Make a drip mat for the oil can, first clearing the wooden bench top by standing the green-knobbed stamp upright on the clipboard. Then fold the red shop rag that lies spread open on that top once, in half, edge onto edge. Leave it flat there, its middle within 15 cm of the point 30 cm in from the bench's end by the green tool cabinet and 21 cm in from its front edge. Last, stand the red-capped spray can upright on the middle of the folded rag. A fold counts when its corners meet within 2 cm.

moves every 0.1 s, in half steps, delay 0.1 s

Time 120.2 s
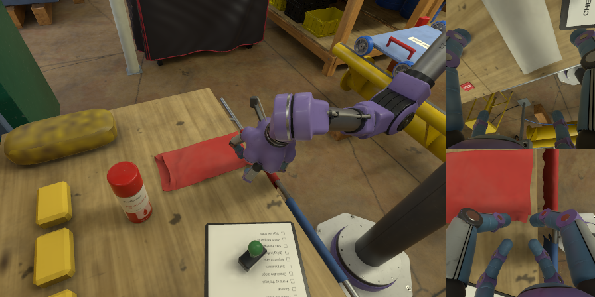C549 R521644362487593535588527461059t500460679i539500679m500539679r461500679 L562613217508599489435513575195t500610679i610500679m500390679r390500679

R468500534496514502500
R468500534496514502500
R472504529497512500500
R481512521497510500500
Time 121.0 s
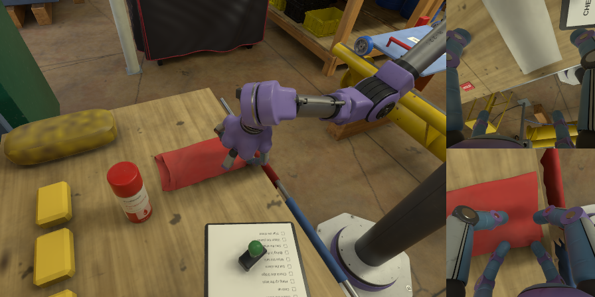C549 R512648371491594533582526449063t500459679i542500679m500541679r459500679 L562614217508599489435513575195t500610679i610500679m500390679r390500679

R501514498
hold
hold
R500502503500496500500t500498500i502500500m499503500r497501500
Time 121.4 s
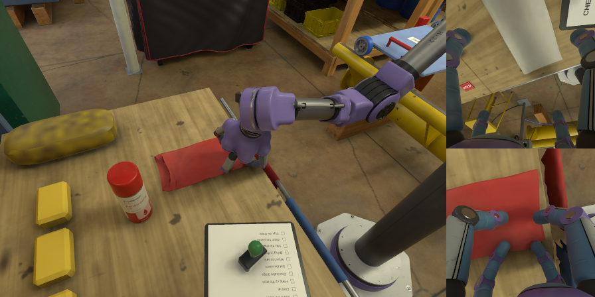C549 R512650371491594533582526449062t500459679i542500679m500541679r459499679 L562613217508599489435513575195t500610679i610500679m500390679r390500679

R501502506500492500500t500492500i507500500m499510500r490501500
R499502507500490500500t500493500i507500500m500512501r489501500
R499502507500488500500m500511501r490501500
R500502510501486498500m501510502r492500501
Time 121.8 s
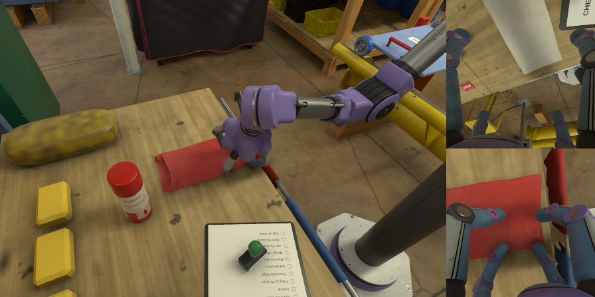C549 R512650372489594532585526454076t500451679i548500679m499547678r452500678 L562613217508599489435513575195t500610679i610500679m500390679r390500679

R501502511501486498500r494500501
Rm502508502
R500502503
R502488501m503506502
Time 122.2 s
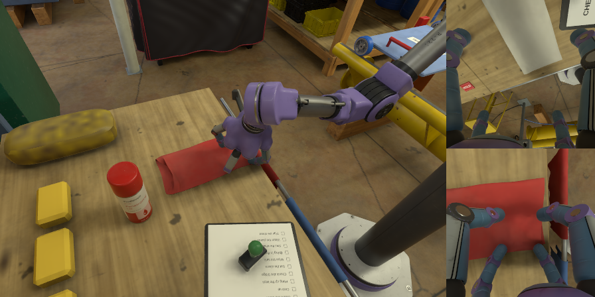C549 R512650373487594531588525460079t500451679i549500679m499550678r449501678 L562613217508599489435513575195t500610679i610500679m500390679r390500679

R504472498r498500501
R518464481m501501500r502500500
R532468459m499496499r504500500
R542482447m499495499
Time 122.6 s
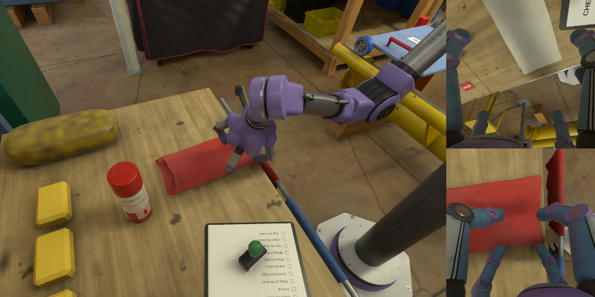C549 R514644371487594532588525460083t500451679i549500679m501554680r447500679 L562613217508599489435513575195t500610679i610500679m500390679r390500679

R543494450r503500500
R535500462m500497500
R523500475
R510500487
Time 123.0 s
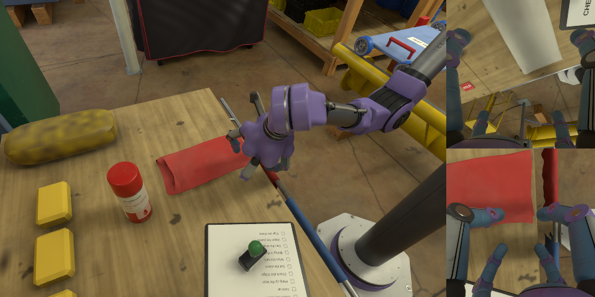C549 R523643361487594532588526460078t500451679i549500679m500549679r451500679 L562613217508599489435513575195t500610679i610500679m500390679r390500679

hold
hold
hold
R490494497496504502500t500494500i506500500m500506500r494500500
R478488493489510504500t500482500i518500500m500517500r483500500
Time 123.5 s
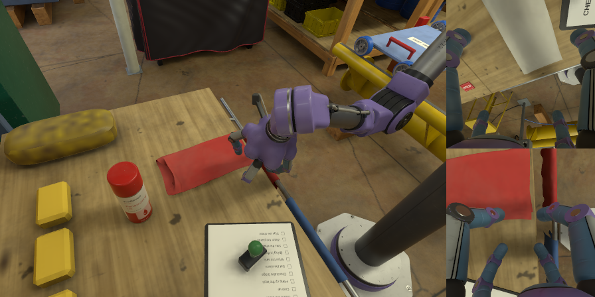C549 R523643360487594532588525460078t500451679i549500679m500549679r451500679 L562613217508599489435513575195t500610679i610500679m500390679r390500679

R465478490482518506500t500475500i525500500m500525500r475500500
R457474489477522510500
R452470487474524513500
R450470486473526512500
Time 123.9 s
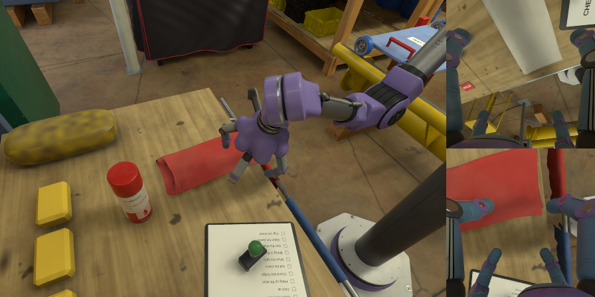C549 R515638358485597521580524445127t500426679i573500679m500572679r428500679 L562613217508599489435513575195t500610679i610500679m500390679r390500679

R448468485473526512500
R449468487473526512500
R450470489473526512500
R450468486472528513500
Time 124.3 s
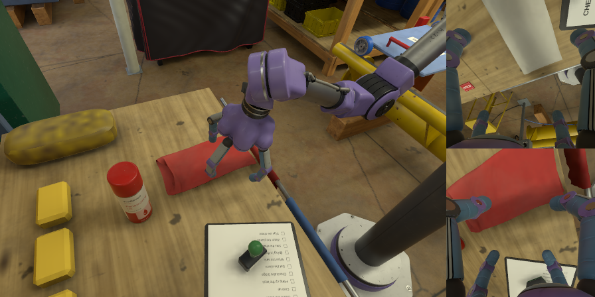C549 R504632354480598506565518427130t500425679i574500679m500574679r425500679 L562613217508599489435513575195t500610679i610500679m500390679r390500679

R450470486473528514500
R450468486474526513500
R453472488476524511500
R459476488478520511500
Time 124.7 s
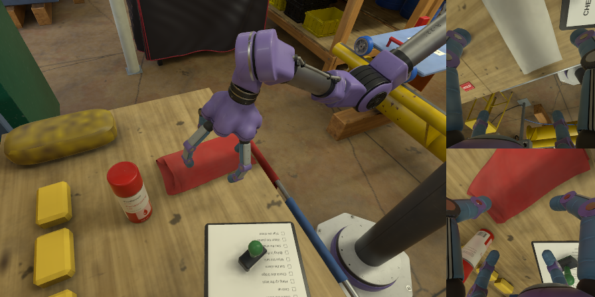C549 R493625351472596493548508413130t500425679i575500679m500575679r425500679 L562613217508599489435513575195t500610679i610500679m500390679r390500679

R471482492484514508500
R481488495488510506500
R491496498
hold
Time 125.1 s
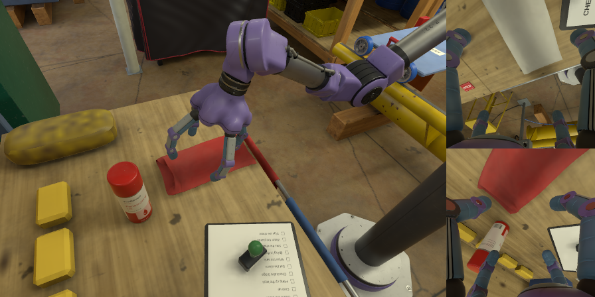C549 R487622349466593486539500408130t500425679i575500679m500575679r425500679 L562613217508599489435513575195t500610679i610500679m500390679r390500679

hold
hold
Rt500498500i504500500m500502500r496500500
Rt500490502i516500500m500511501r484500500
Rt500478503i543500496m500523502r457500496
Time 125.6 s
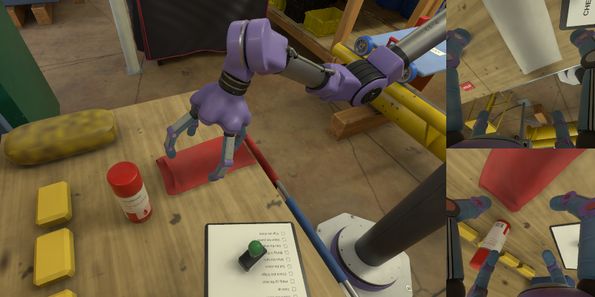C549 R487622349465593485539500408132t500424679i577500679m500576679r423500679 L562613217508599489435513575195t500610679i610500679m500390679r390500679

Rt500473501i554500488m500529500r446500488
Rt500480499i547500482m500524498r454500482
Rt500486497i525500486
Rt500492498i515500488r485500489
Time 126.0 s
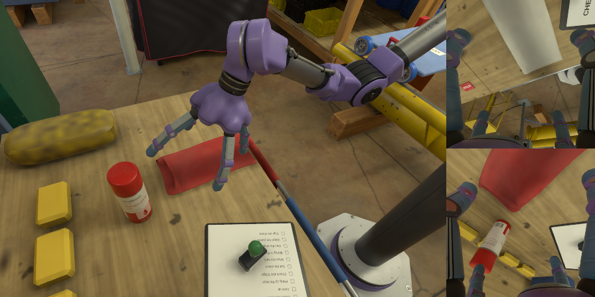C549 R487622349465593485539500408192t500395681i634500667m500607680r366500667 L562613217508599489435513575195t500610679i610500679m500390679r390500679

Rt500496499i509500493r492500494
Rt500500499i506500495r495500496
R494494495500500503500t500513500m500488500r497500498
R485484490498500506500t500513500
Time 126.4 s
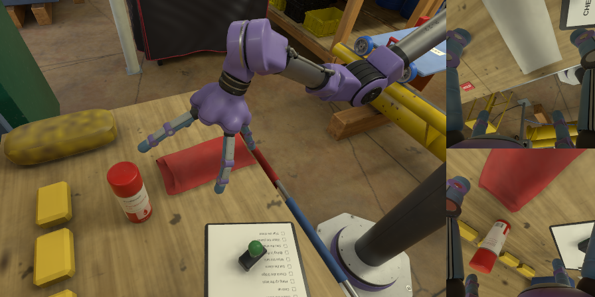C549 R487622349465593485539500408195t500389679i646500657m500610679r356500659 L562613217508599489435513575195t500610679i610500679m500390679r390500679

R472470480496500512500t500511500m500489500
R461456475492500517500t500507500m500489500
R452446467491500521500t500505500m500489500
R446442465491500524500t500505500m500489500
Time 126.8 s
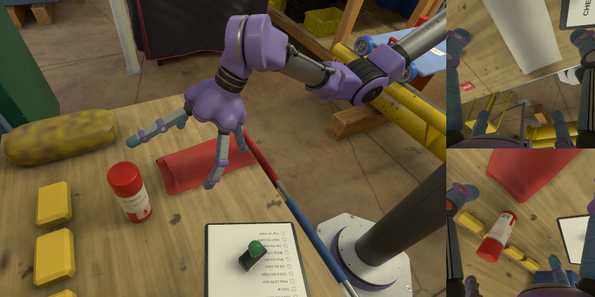C549 R480614344457588482539500408167t500406679i642500661m500592679r354500658 L562613217508599489435513575195t500610679i610500679m500390679r390500679

R448444466491500524500t500506500m500489500
R455450470490500523500t500508500m500489500
R463460476491500518500t500508500m500489500
R474472482494502513500t500508500m500489500
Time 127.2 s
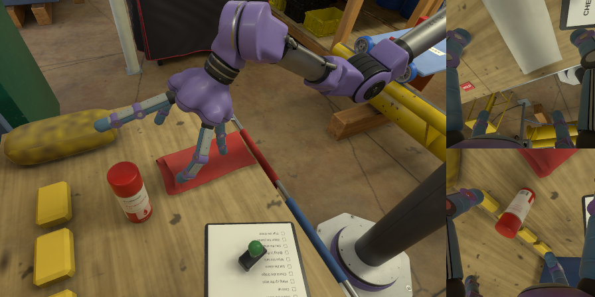C549 R470604338446581477539500408148t500413679i642500661m500580679r354500658 L562613217508599489435513575195t500610679i610500679m500390679r390500679

R485484490t500508500m500489500
R495494496499500504500t500508500m500488500
Rt500508500m500488500
Rt500508500m500495500
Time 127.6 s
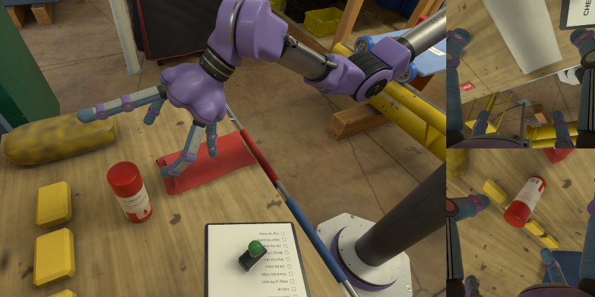C549 R467600336441577476539500408124t500423679i642500661m500567679r354500658 L562613217508599489435513575195t500610679i610500679m500390679r390500679

Rt500511500m500494500
Rt500511500
Rt500511500
Rt500506499i503500497m500489498r501500501
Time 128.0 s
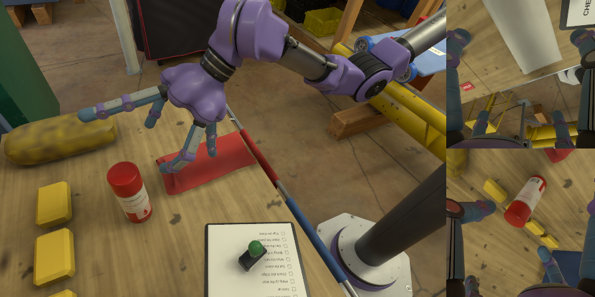C549 R467600336441577475539500408101t500437679i642500661m500558679r354500658 L562613217508599489435513575195t500610679i610500679m500390679r390500679

R496504499t500502500i504500497m500498500
R487518494t500506499m500493498
R473534489t500516497i500500499m500482495r503500503
R461552482t500503500i502500498m500502500r499500499
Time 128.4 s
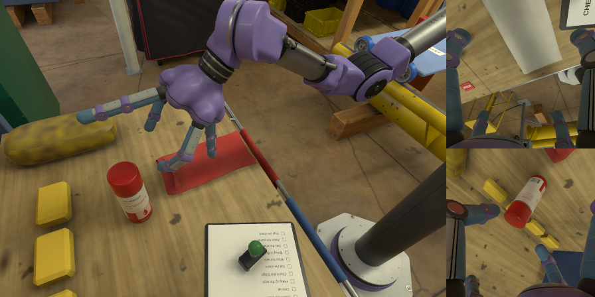C549 R465603335441577475539500408087t500445678i644500659m500551678r355500658 L562613217508599489435513575195t500610679i610500679m500390679r390500679

R453562478
R453564478
R457556481
R461552482
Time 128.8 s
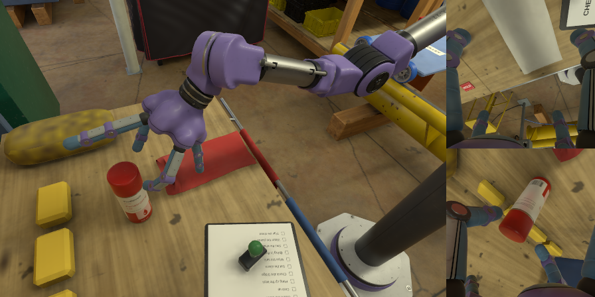C549 R455615331441577475539500408088t500446679i646500658m500554678r354500658 L562613217508599489435513575195t500610679i610500679m500390679r390500679

R464546484
R472536488
R481522492
R491510495
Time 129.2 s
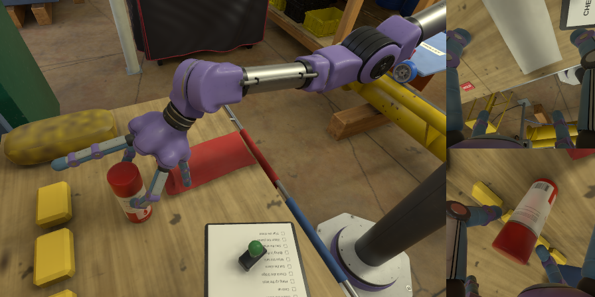C549 R448624328441577475539500408089t500446679i646500657m500554678r354500657 L562613217508599489435513575195t500610679i610500679m500390679r390500679

R497502498
hold
hold
Rt500505500m500496500
hold
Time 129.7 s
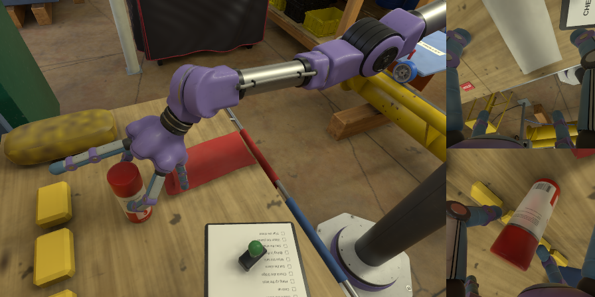C549 R447625327441577475539500408089t500446679i646500657m500554678r354500657 L562613217508599489435513575195t500610679i610500679m500390679r390500679

Rt500505500m500496500
Rt500505500m500496500
Rt500505500m500496500
Rt500505500m500496500
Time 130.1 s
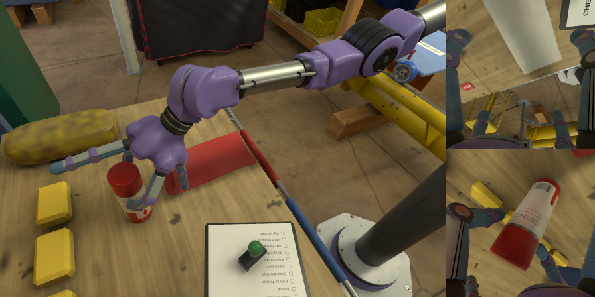C549 R447625327441577475539500408078t500452679i646500657m500550678r354500657 L562613217508599489435513575195t500610679i610500679m500390679r390500679

Rt500505500m500496500
Rt500504500m500496500
Rt500504500m500496500
Rt500504500m500496500
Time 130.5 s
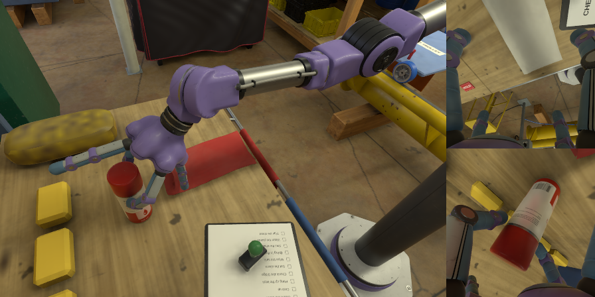C549 R447625327441577475539500408066t500459679i646500657m500544678r354500657 L562613217508599489435513575195t500610679i610500679m500390679r390500679

Rt500504500m500501500
Rt500501500m500498500
Rt500508496i496500504m500486495r503500503
Rt500515493i493500506m500475490r507500506
Rt500519491i493500506m500471487r507500506
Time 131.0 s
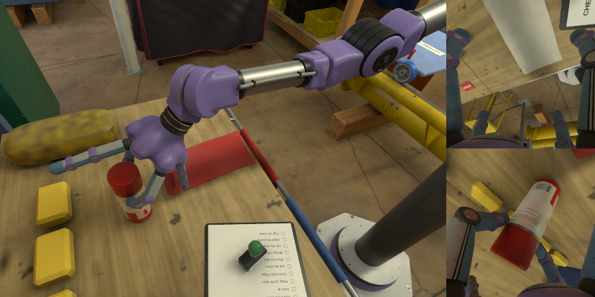C549 R447625327441577475539500408061t500462678i644500659m500542678r355500659 L562613217508599489435513575195t500610679i610500679m500390679r390500679

Ri492500506r508500506
Rt500519492i492500506r508500506
Ri492500506r508500506
Ri492500505r508500505
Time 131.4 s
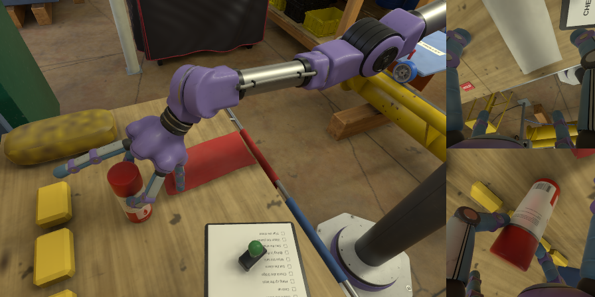C549 R447625327441577475539500408059t500463678i635500667m500542678r365500667 L562613217508599489435513575195t500610679i610500679m500390679r390500679

R500492500i492500505m500472488r508500505
R500474500i493500504r507500504
R505454504i492500504m499472488r508500504
R514448514
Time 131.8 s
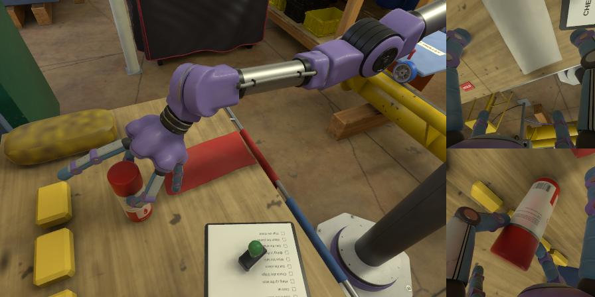C549 R448623328441577475539501408059t500463678i626500672m501542678r373500672 L562614217508599489435513575195t500610679i610500679m500390679r390500679

R524456527500502500500i494500503r506500503
R529462534498504499500i494500503r506500503
R539474544498504499500
R553488555500504500500
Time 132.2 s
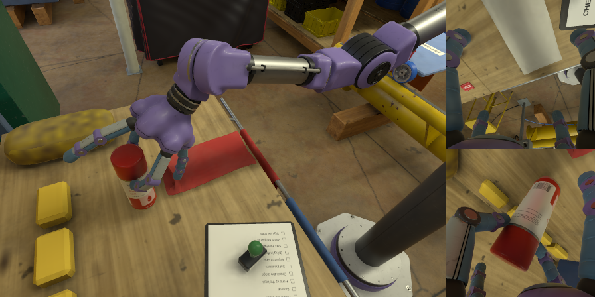C549 R453613333440576476537500407059t500463678i617500676m501542678r382500676 L562614217508599489435513575195t500610679i610500679m500390679r390500679

R565498567501506498500
R571498574501506498500
R576500581500506500500
R579502583500506500500
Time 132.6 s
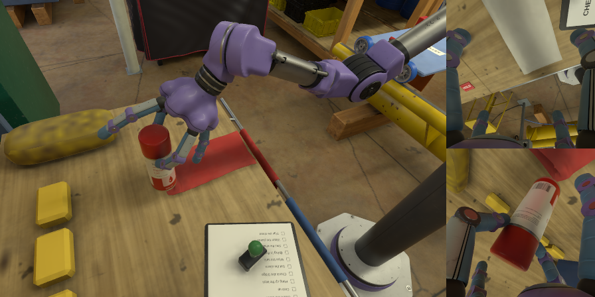C549 R467612347439576479533500406059t500463678i616500677m501542678r384500677 L562614217508599489435513575195t500610679i610500679m500390679r390500679

R578500582501508498500
R575500580500508497500
R567506573500506497500
R552522557
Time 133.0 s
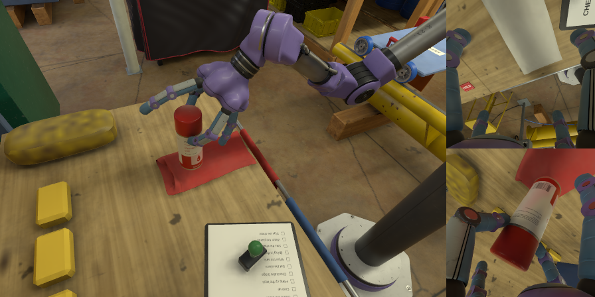C549 R483612364437576482528500404059t500463678i616500677m501542678r384500677 L562614217508599489435513575195t500610679i610500679m500390679r390500679

R534534537502502497500
R518538519
R507530508
R502516501
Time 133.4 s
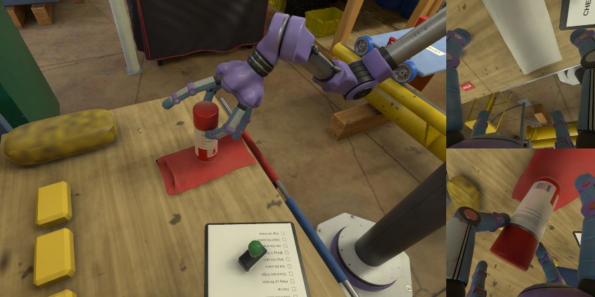C549 R490619371438576483527500404059t500463678i616500677m501542678r384500677 L562613217508599489435513575195t500610679i610500679m500390679r390500679

Rm498472488
hold
hold
R500508500
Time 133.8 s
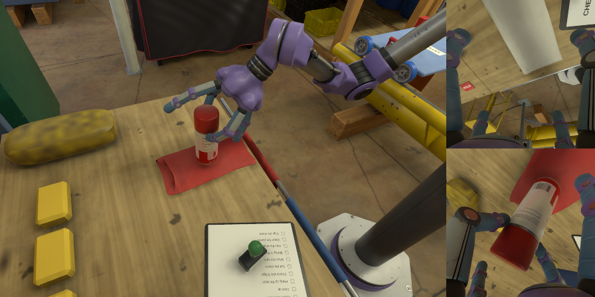C549 R490620371438577483527500404059t500463678i616500677m500542678r384500677 L562614217508599489435513575195t500610679i610500679m500390679r390500679

R500516500
R502520501
R502518501
R502512501
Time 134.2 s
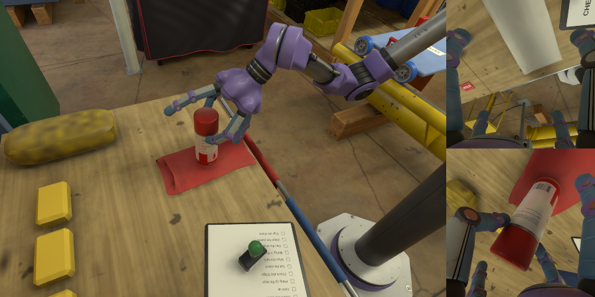C549 R490623371438577483527500404059t500463678i616500677m500542678r384500677 L562613217508599489435513575195t500610679i610500679m500390679r390500679

hold
hold
R500500500t500514494m499478491
Rt500505498m500492497
